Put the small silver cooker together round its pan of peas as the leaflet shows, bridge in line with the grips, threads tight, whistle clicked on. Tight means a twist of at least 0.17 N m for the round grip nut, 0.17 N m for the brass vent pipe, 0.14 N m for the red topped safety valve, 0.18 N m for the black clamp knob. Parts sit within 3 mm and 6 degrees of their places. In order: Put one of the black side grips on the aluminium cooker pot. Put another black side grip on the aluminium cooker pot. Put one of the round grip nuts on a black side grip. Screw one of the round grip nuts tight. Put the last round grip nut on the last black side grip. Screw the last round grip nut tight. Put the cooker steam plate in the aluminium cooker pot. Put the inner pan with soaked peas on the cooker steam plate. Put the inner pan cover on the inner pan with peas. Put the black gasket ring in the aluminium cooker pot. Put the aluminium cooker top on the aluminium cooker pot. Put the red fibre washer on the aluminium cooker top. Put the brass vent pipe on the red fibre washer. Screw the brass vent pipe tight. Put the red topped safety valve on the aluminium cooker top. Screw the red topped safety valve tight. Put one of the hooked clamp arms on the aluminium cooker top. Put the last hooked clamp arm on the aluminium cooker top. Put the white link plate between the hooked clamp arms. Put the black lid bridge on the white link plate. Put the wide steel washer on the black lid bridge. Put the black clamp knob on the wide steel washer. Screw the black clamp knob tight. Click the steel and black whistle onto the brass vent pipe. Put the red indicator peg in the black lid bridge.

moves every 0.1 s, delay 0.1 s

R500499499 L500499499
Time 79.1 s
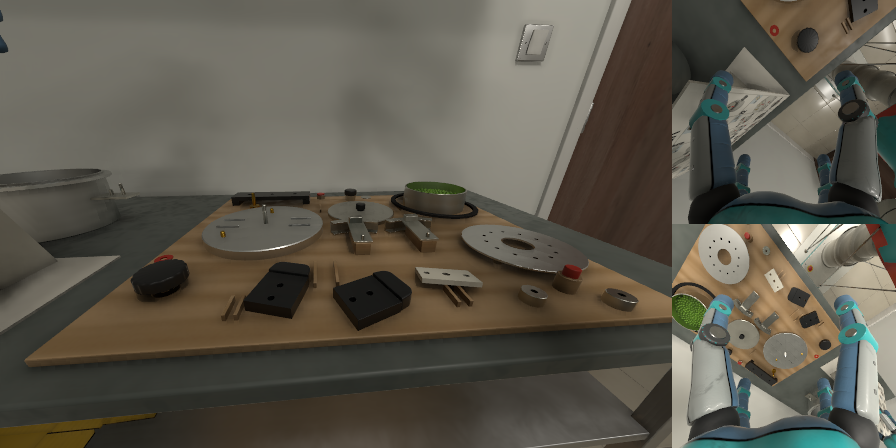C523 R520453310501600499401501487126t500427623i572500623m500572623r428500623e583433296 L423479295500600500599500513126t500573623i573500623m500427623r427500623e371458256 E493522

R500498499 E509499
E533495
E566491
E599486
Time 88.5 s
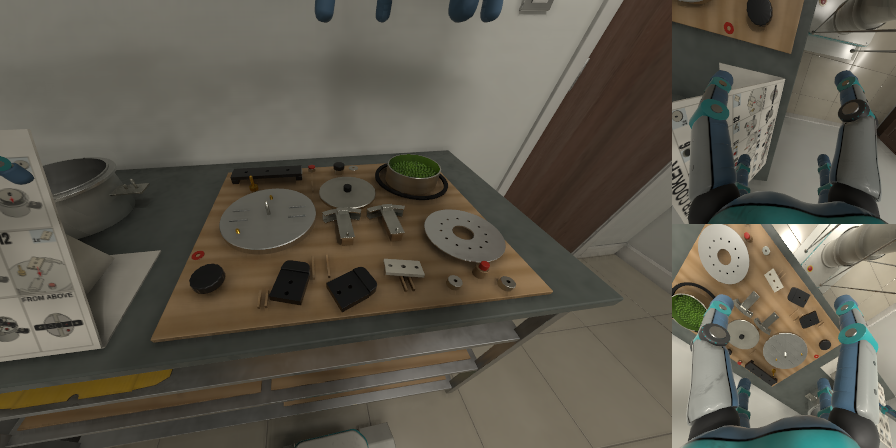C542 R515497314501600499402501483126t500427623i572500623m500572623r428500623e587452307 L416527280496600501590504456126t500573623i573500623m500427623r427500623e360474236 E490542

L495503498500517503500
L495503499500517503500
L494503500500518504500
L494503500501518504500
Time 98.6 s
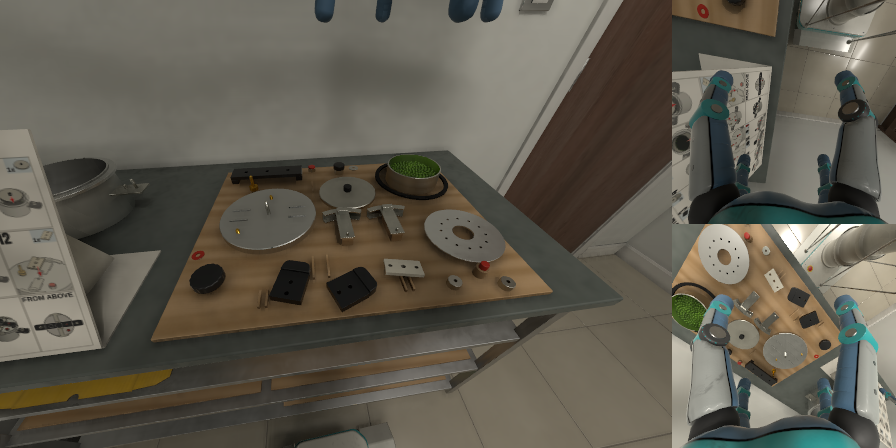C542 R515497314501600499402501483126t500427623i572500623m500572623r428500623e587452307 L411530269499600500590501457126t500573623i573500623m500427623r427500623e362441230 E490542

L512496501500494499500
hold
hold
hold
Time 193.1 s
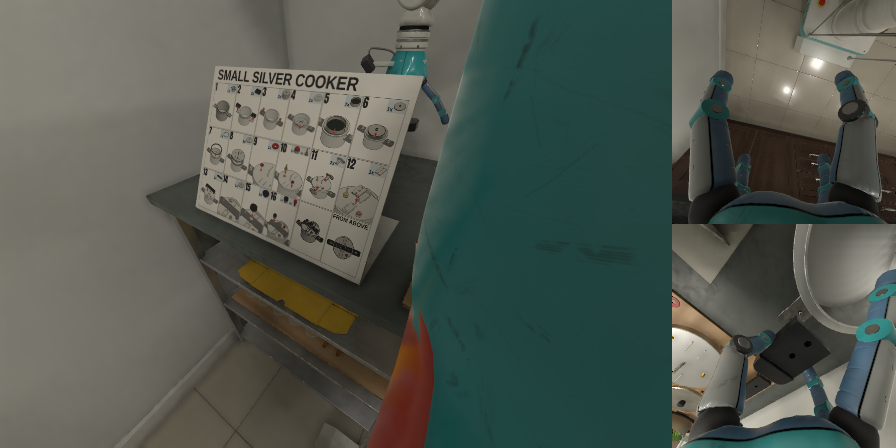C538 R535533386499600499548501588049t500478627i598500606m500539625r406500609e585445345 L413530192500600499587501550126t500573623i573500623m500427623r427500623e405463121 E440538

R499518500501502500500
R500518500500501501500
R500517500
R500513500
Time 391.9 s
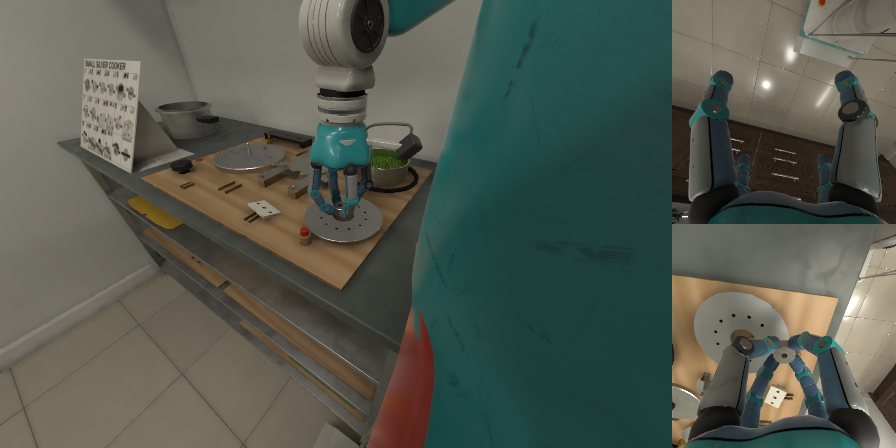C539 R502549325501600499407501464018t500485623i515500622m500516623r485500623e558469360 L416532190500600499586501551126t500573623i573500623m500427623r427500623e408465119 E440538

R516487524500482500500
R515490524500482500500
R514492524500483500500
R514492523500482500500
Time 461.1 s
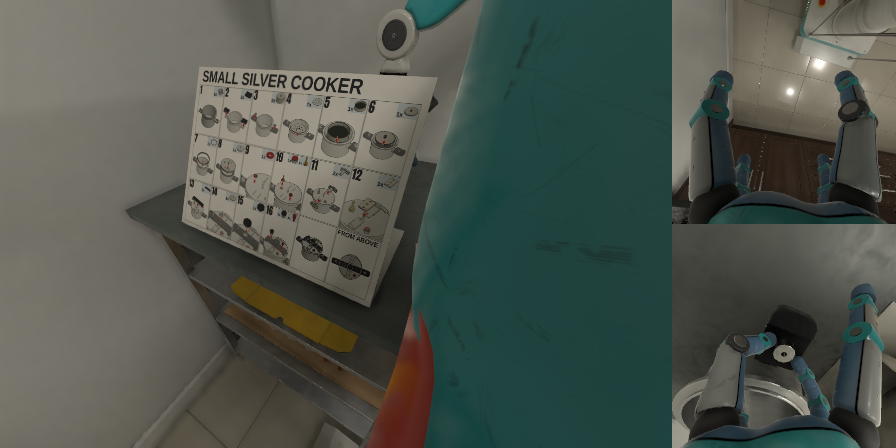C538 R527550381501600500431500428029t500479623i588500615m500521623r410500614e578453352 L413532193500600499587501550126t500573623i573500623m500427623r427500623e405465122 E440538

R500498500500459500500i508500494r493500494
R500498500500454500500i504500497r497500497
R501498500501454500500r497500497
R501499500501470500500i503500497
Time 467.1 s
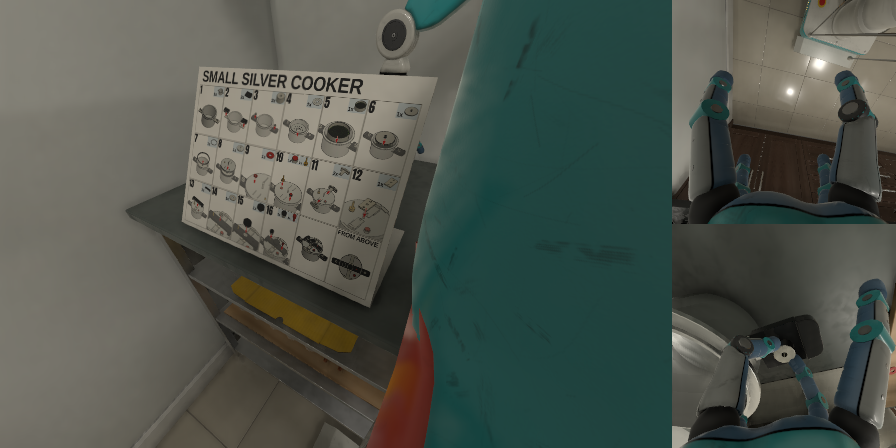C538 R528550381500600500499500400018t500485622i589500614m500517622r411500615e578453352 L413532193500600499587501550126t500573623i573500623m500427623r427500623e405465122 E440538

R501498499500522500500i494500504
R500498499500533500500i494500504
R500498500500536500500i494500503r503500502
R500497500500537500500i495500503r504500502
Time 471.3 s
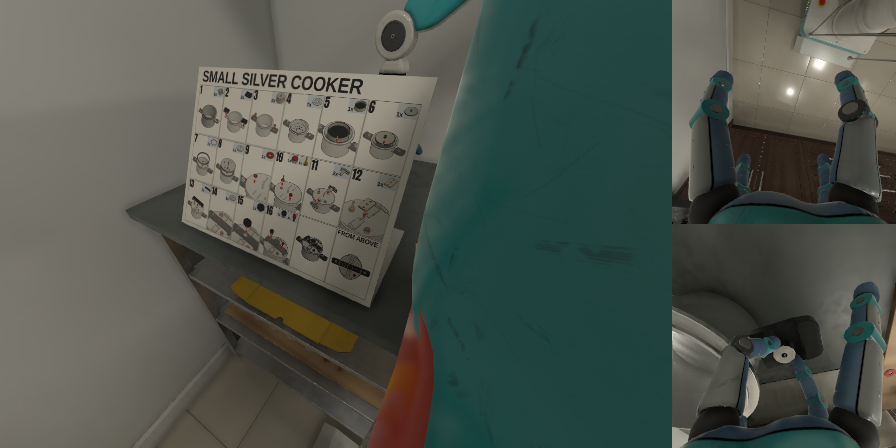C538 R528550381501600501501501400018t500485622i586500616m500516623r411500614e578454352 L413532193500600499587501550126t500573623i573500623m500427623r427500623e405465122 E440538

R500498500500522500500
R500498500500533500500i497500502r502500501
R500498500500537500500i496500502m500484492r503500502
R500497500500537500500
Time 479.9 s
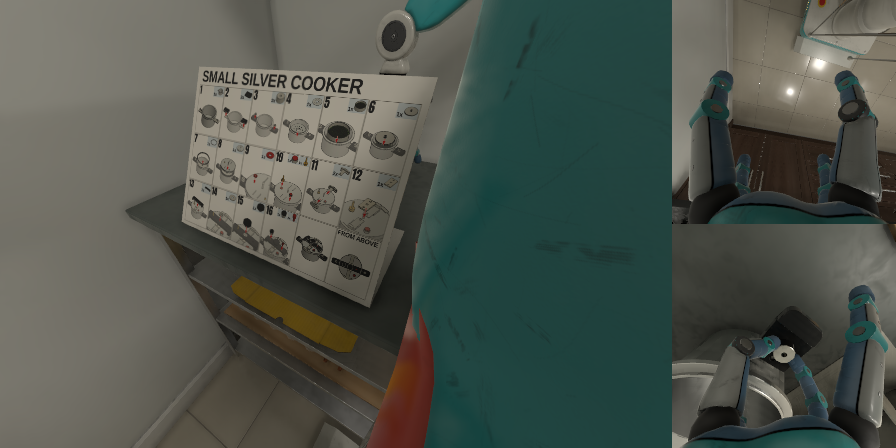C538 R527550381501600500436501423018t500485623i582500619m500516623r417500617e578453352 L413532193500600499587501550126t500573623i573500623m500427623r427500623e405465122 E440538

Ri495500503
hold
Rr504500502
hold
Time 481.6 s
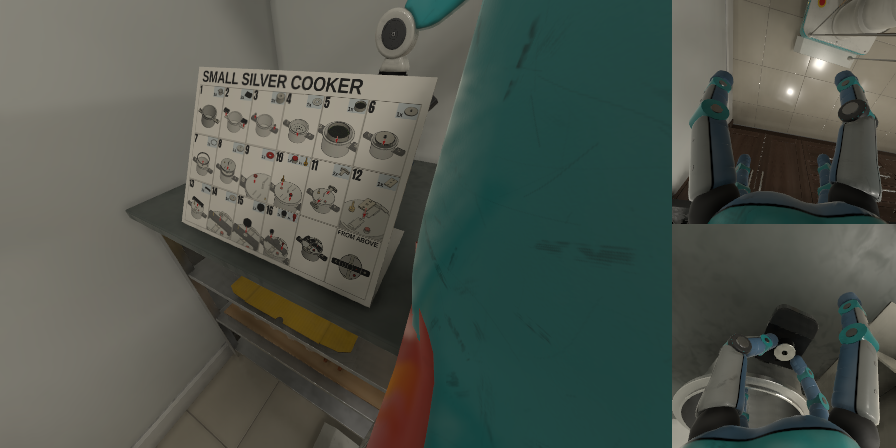C538 R527549381501600500426501432026t500481624i576500622m500520623r423500621e578453351 L413532193500600499587501550126t500573623i573500623m500427623r427500623e405465122 E440538

Ri514500491r488500493
Ri515500490
Ri513500491r490500493
R500498499500494500500r492500494
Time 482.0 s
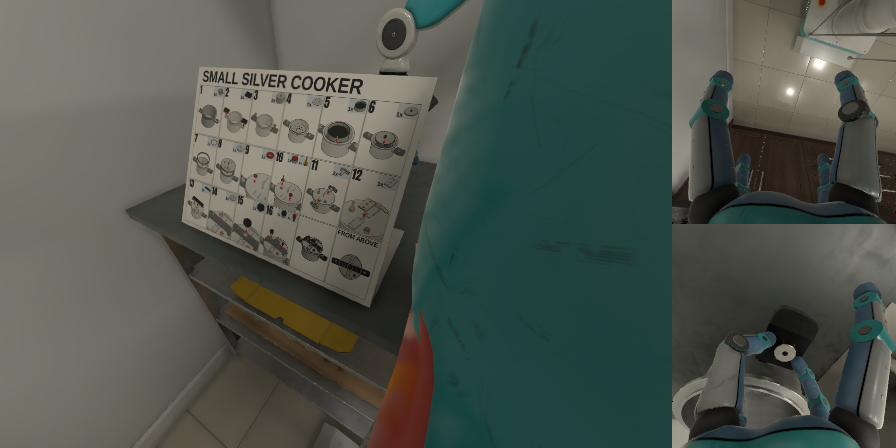C538 R527549381501600500426501432030t500479623i589500614m500521623r413500615e578453351 L413532193500600499587501550126t500573623i573500623m500427623r427500623e405465122 E440538

R500498499500485500500i505500496r493500495
R501498500500471500500i503500498
R501499500500459500500r497500498
R501499500500453500500
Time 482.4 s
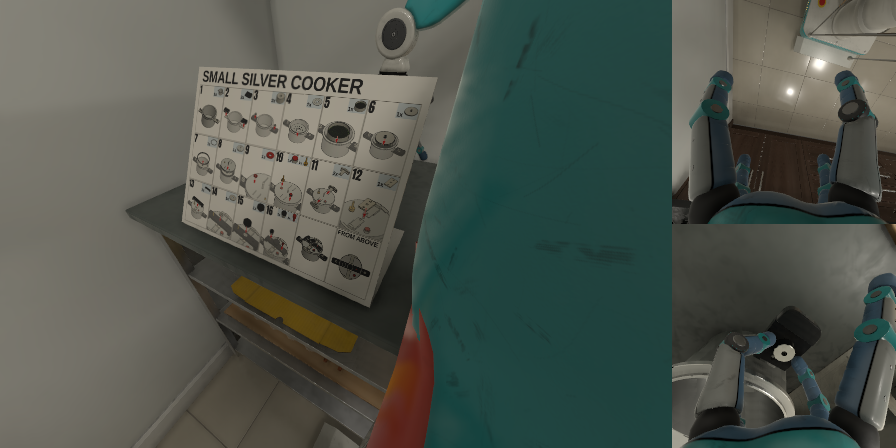C538 R527549381501600500451501413030t500479623i596500609m500521623r405500609e578453351 L413532193500600499587501550126t500573623i573500623m500427623r427500623e405465122 E440538

R500499500500454500500
R500499500500471500500
R501499500500489500500
R501498500
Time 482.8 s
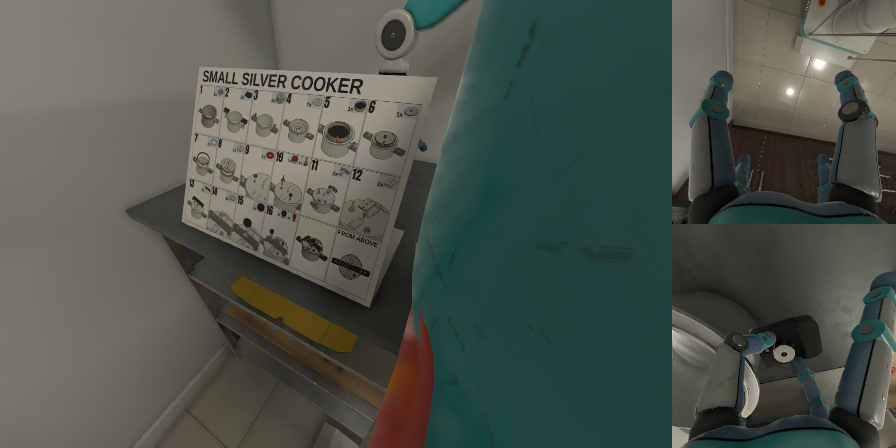C538 R527550380501600501502501400030t500479623i596500608m500521623r404500609e578454352 L413532193500600499587501550126t500573623i573500623m500427623r427500623e405465122 E440538

hold
Rt500504500m500496500
Rt500506500m500494500
hold
Rt500506500m500494500
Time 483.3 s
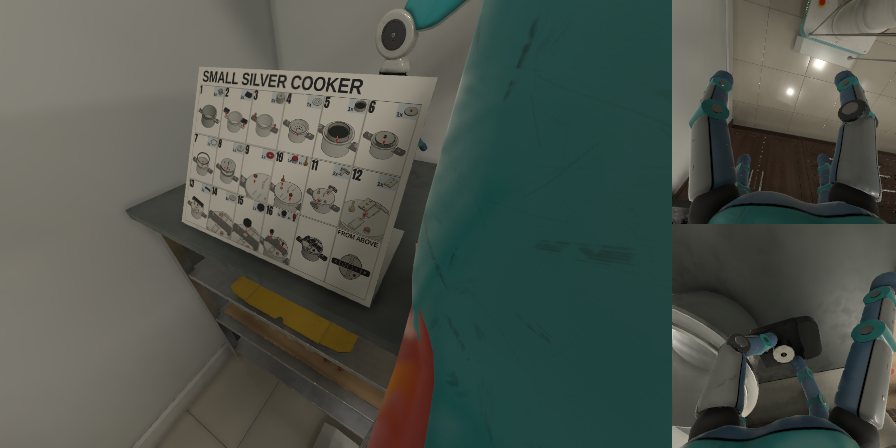C538 R528550380501600501502501400023t500483624i596500608m500519624r404500609e578453352 L413532193500600499587501550126t500573623i573500623m500427623r427500623e405465122 E440538

Rm500499499
Rt500505497m500492496
Rt500508494i497500503m500485492r503500502
Rt500511493i495500505m500480490r506500505
Rm500481490
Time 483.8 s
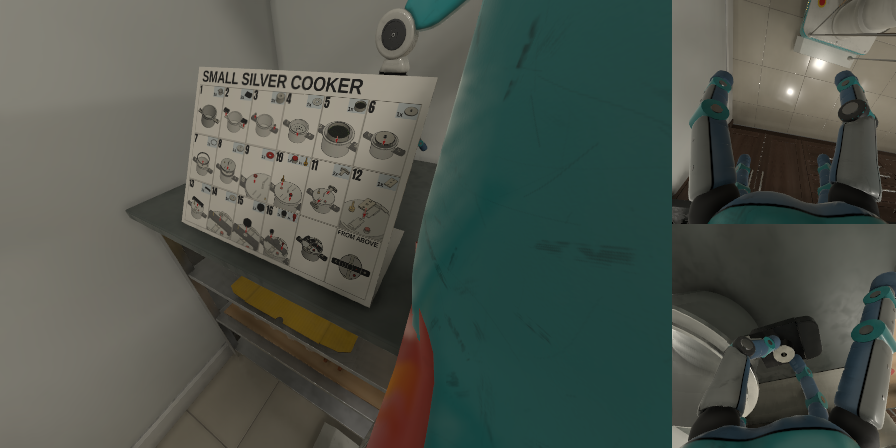C538 R528550380501600501502501400019t500485623i595500609m500517623r406500610e578453352 L413532193500600499587501550126t500573623i573500623m500427623r427500623e405465122 E440538

Ri493500505m500483491r505500504
Ri494500504r505500504
Ri496500503r506500504
R500498500501502500500
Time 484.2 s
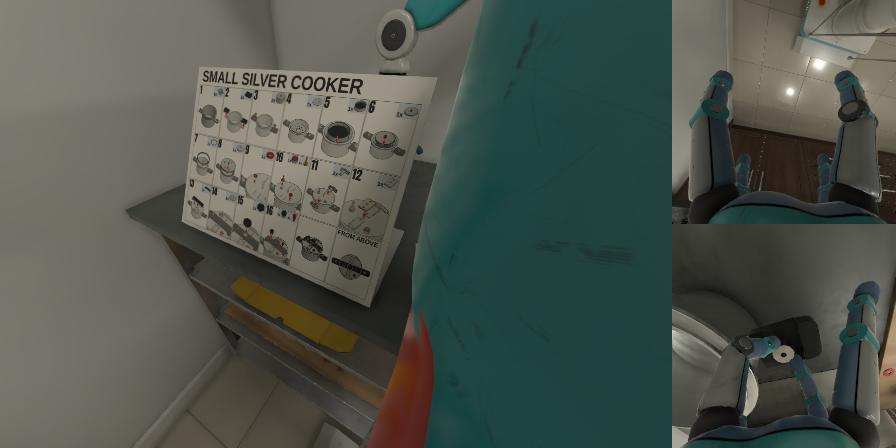C538 R528550380501600501502501400018t500485623i586500617m500516623r411500614e578453352 L413532193500600499587501550126t500573623i573500623m500427623r427500623e405465122 E440538

R500498500501514500500i501500499r505500503
R500498500500529501500r505500503
R500498501500536501500r505500503
R501498501500537500500i497500502
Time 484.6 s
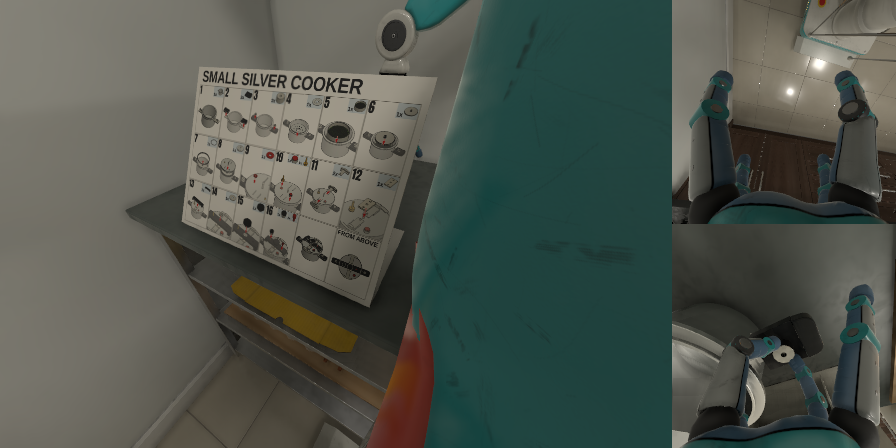C538 R527548381501600501481501402018t500485623i584500618m500516623r417500618e578452352 L414531192500600499586501550126t500573623i573500623m500427623r427500623e406464122 E440538

R500498501500537500500
R500498500500536500500
R500498500500524500500
Ri501500500r502500501
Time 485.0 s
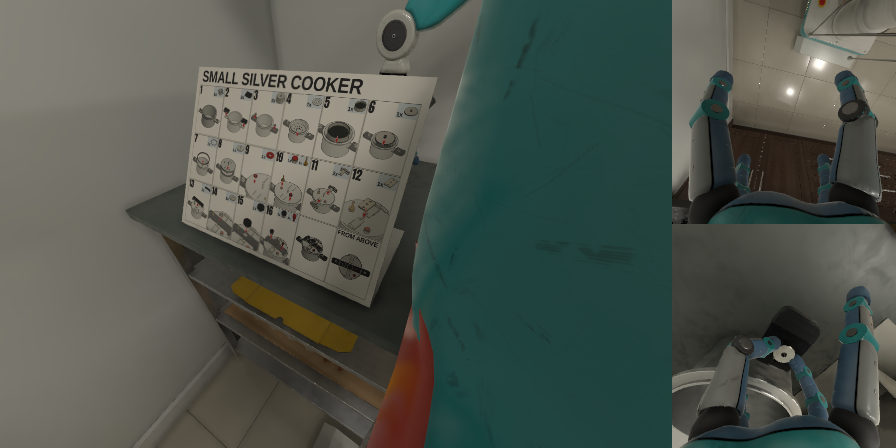C538 R527550381501600500432501427018t500485623i582500619m500516623r420500620e578453352 L413532193500600499587501550126t500573623i573500623m500427623r427500623e405465122 E440538

hold
Ri502500499
Rt500509496m500486493
Rt500503499i501500499m500495498
Rt500499500m500501500r499500500
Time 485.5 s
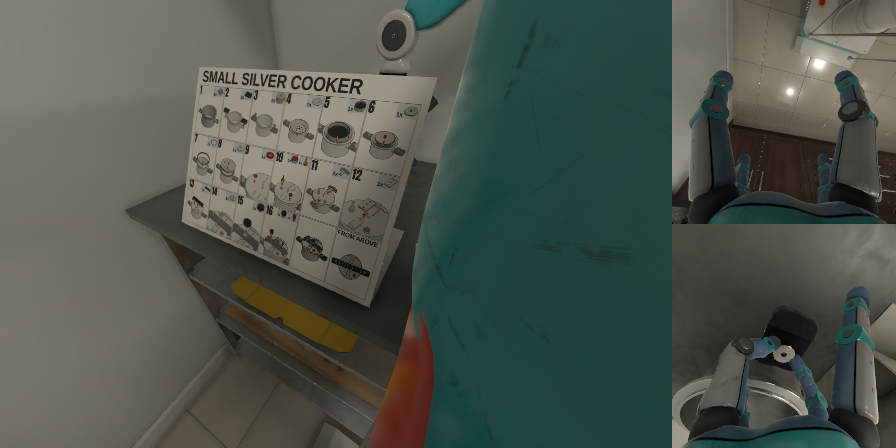C538 R526548381501600500427501432018t500485623i583500619m500516623r422500621e578452353 L414531192500600499586501550126t500573623i573500623m500427623r427500623e406464122 E440538

R500498500t500498500m500502500
Rt500497500i500500501m500503500
Rt500497500i498500501m500503500
Ri499500501
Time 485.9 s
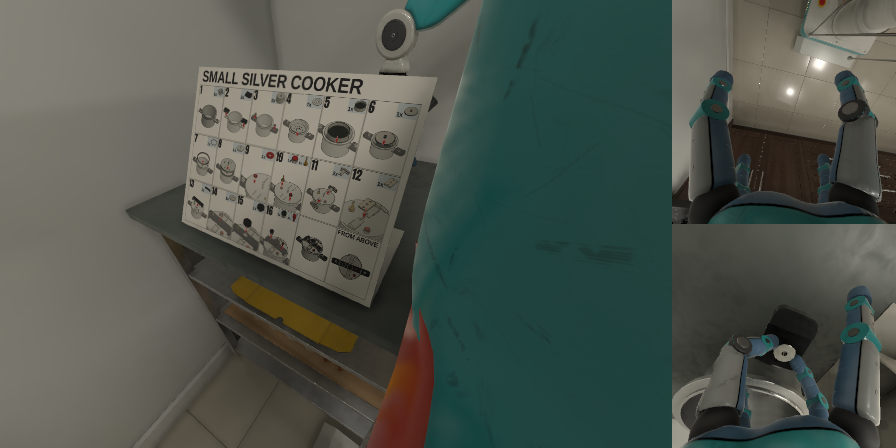C538 R527550381501600500427501432024t500482623i583500619m500519623r420500621e578453351 L413532193500600499587501550126t500573623i573500623m500427623r427500623e405465122 E440538

Rt500498500i506500496r492500495
Rt500498500i512500491
Ri511500492r487500491
Ri505500496
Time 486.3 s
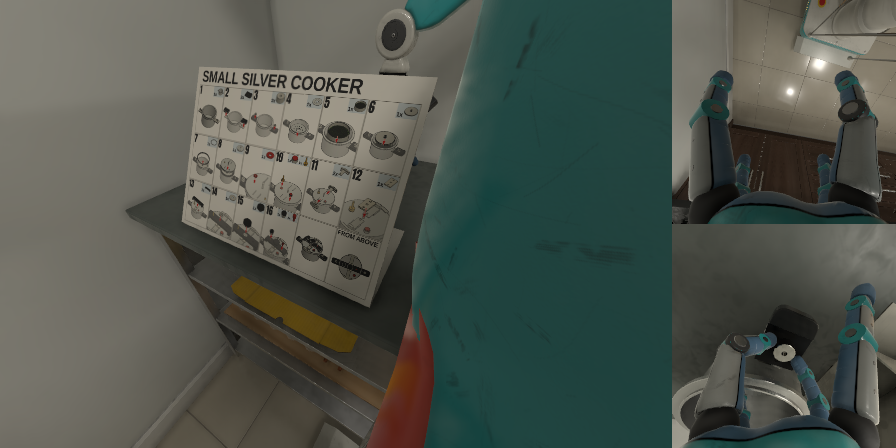C538 R527550381501600500427501432028t500480623i587500616m500521623r414500617e578453352 L413532193500600499587501550126t500573623i573500623m500427623r427500623e405465122 E440538

R501499500500493500500i504500497
R501499500500484500500r494500495
R500499499500471500500r497500497
R500498499500460500500i503500497r497500497
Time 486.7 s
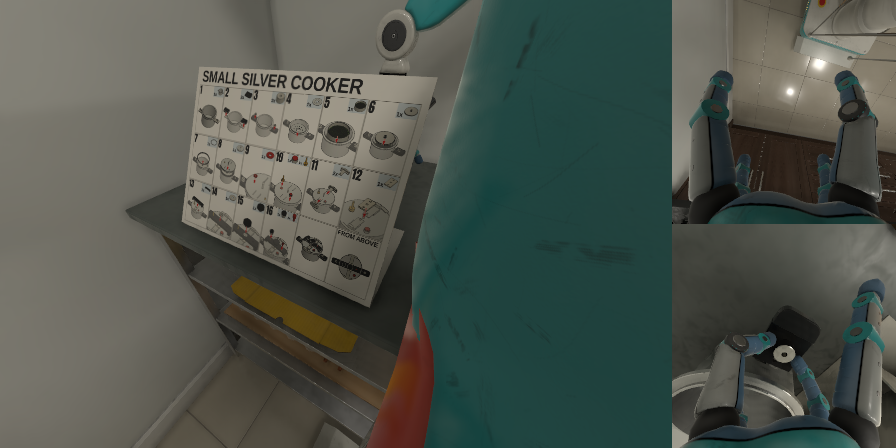C538 R527550381501600500439501421029t500479623i591500613m500521623r406500611e578453352 L413532193500600499587501550126t500573623i573500623m500427623r427500623e405465122 E440538

R500498500500454500500i503500497r498500498
R500498501500454500500i503500497
R500498500500470500500i506500494
R501498500500489500500i507500494
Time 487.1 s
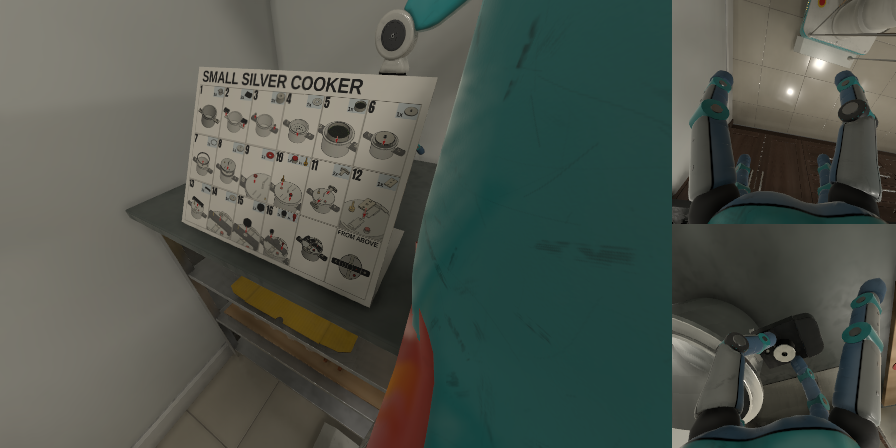C538 R527550381501600501499501400029t500479623i591500613m500521623r404500609e578454352 L413532193500600499587501550126t500573623i573500623m500427623r427500623e405465122 E440538

hold
Ri503500497
Ri501500499
hold
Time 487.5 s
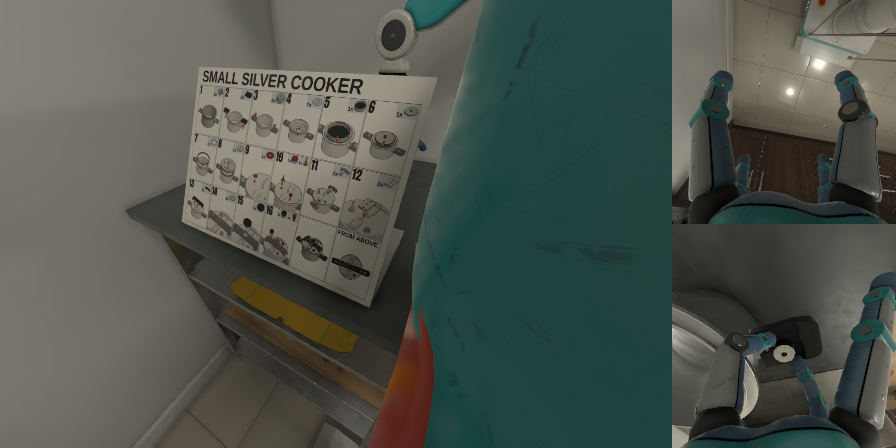C538 R527550381501600501503501400029t500479623i596500609m500521623r404500609e578454352 L413532193500600499587501550126t500573623i573500623m500427623r427500623e405465122 E440538

hold
R500499500
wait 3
Rt500505500m500494500
R501499499
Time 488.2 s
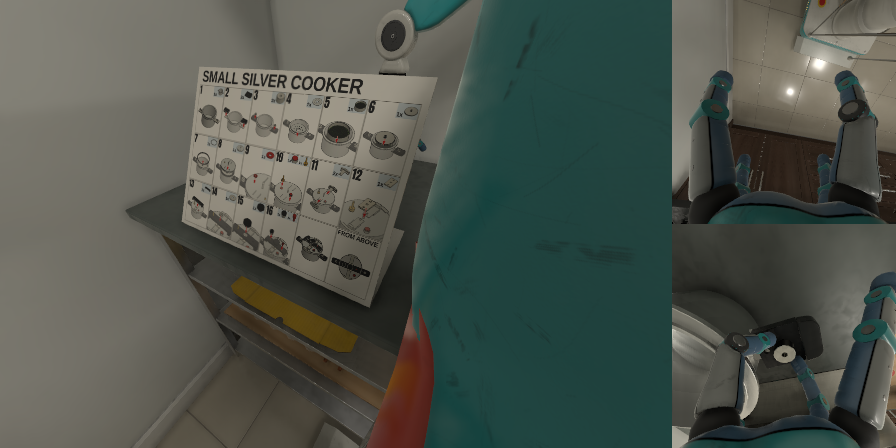C538 R527550381501600501503501400029t500479623i596500609m500521623r404500609e578454352 L413532193500600499587501550126t500573623i573500623m500427623r427500623e405465122 E440538

Rt500505500m500494500
Rt500505500m500499499
Rt500503498m500494497
Rt500507496i497500503m500488494r503500503
Rt500510494i495500504m500482491r505500504
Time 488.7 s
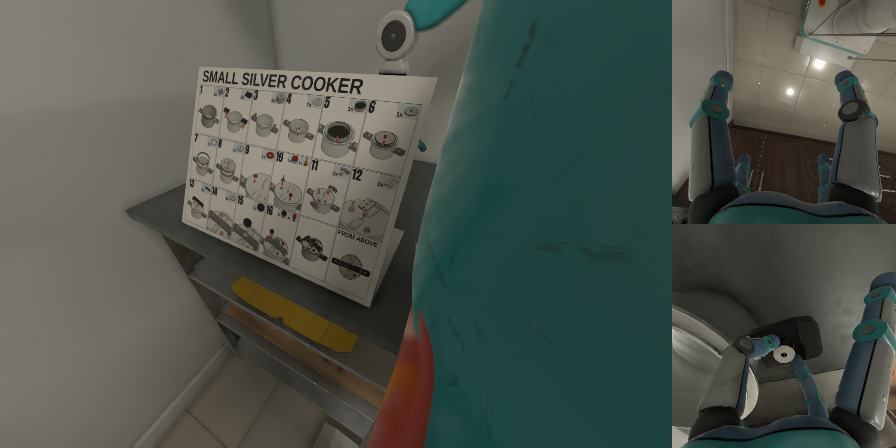C538 R527550381501600501503501400020t500484623i596500609m500517624r404500609e578454352 L413532193500600499587501550126t500573623i573500623m500427623r427500623e405465122 E440538

Rt500511494i495500504m500482490
Ri495500504m500483491r505500504
Ri495500504r505500504
R501498500i495500504r505500504
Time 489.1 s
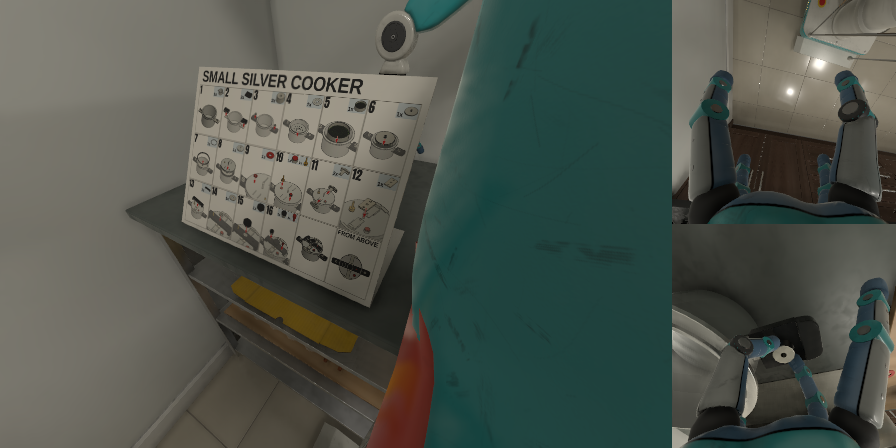C538 R527550381501600501503501400018t500485623i591500613m500516623r409500613e578454352 L413532193500600499587501550126t500573623i573500623m500427623r427500623e405465122 E440538

Ri494500504r506500504
R502498500500508500500i495500503r506500504
R501498500500523500500
R501498500500534500500i496500502r504500503
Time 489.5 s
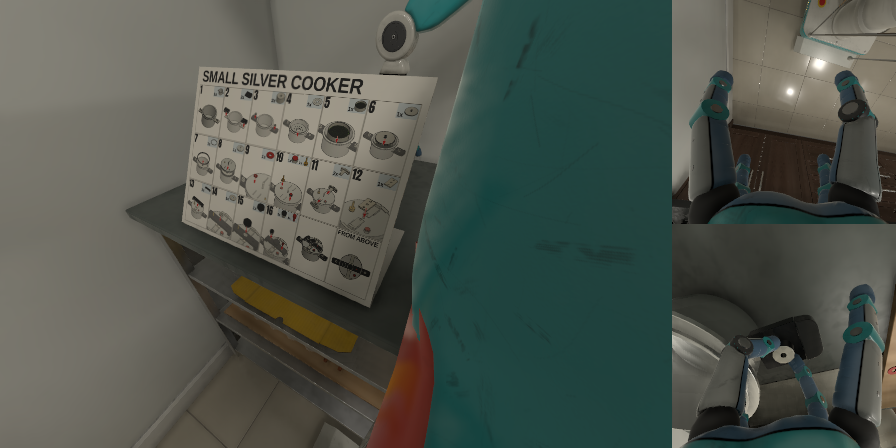C538 R528550381501600501494501400018t500485622i584500618m500516623r416500618e578454352 L413532193500600499587501550126t500573623i573500623m500427623r427500623e405465122 E440538

R501498500500539500500i495500503
R501497500500540500500r501500500
R500498501500539500500i496500502r498500498
R500498500500531500500
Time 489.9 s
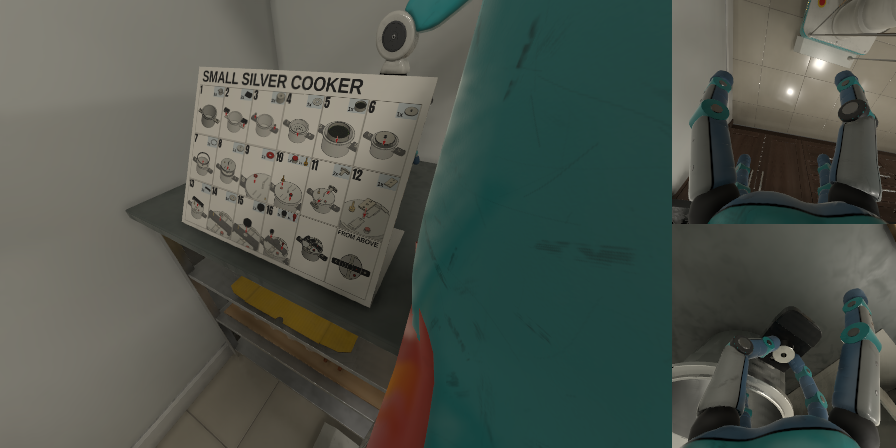C538 R527550381501600500440501420018t500485622i580500620m500516623r419500620e578454352 L413532193500600499587501550126t500573623i573500623m500427623r427500623e405465122 E440538

R500497500500516500500
R500498500500505500500
Ri498500501
hold
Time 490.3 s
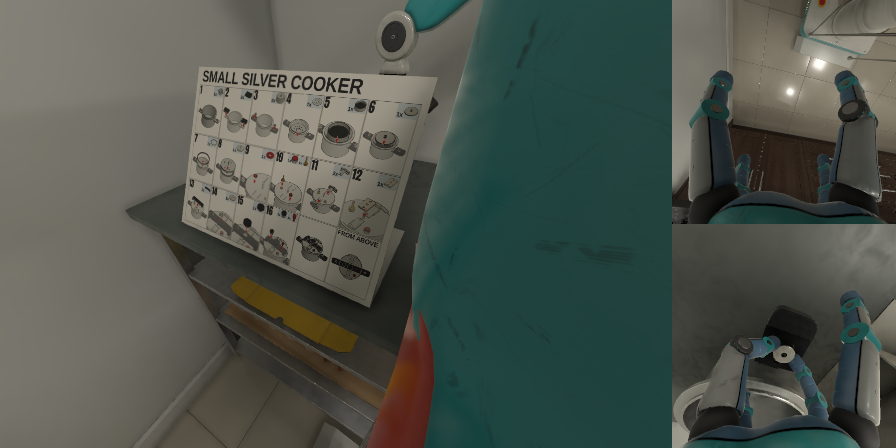C538 R527550381501600500424501435018t500485622i577500621m500516623r420500620e578454352 L414532192500600499587501550126t500573623i573500623m500427623r427500623e405465122 E440538

Rt500506498i499500500m500490496r497500499
Rt500501500i501500500m500499500r499500500
Rt500499500m500501500
Rt500498499m500503499
Rt500497499m500503499
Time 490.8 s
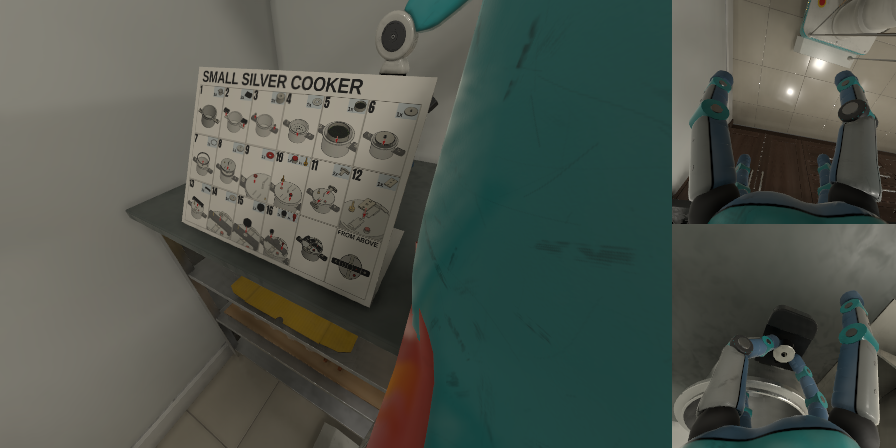C538 R527550381501600500424501435021t500483623i578500621m500517624r419500620e578454352 L413532193500600499587501550126t500573623i573500623m500427623r427500623e405465122 E440538

hold
Rt500498500i506500496m500503500r494500496
Rt500498501i511500493r492500495
R501498500500496500500i511500493r488500492
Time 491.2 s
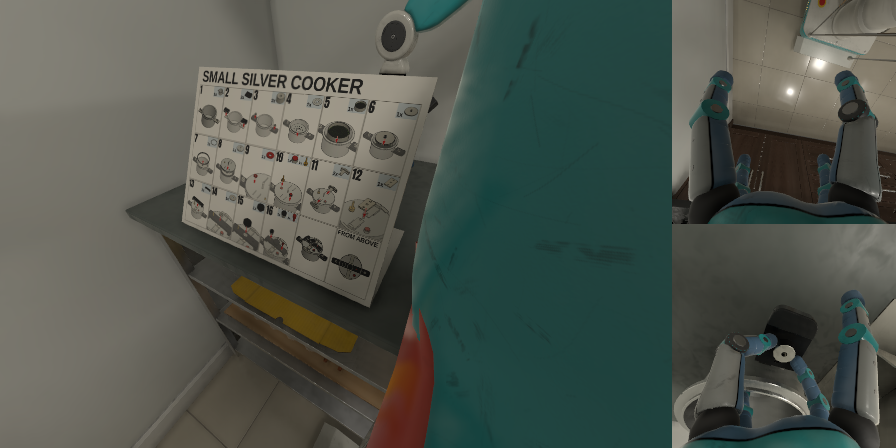C538 R527550381501600500424501435027t500480622i580500620m500520623r420500620e578454352 L413532193500600499587501550126t500573623i573500623m500427623r427500623e405465122 E440538

R501498500500489500500i511500493r491500494
R501498500500478500500i509500493r490500492
R500498499501465500500i507500494
R500498499501456500500r494500495
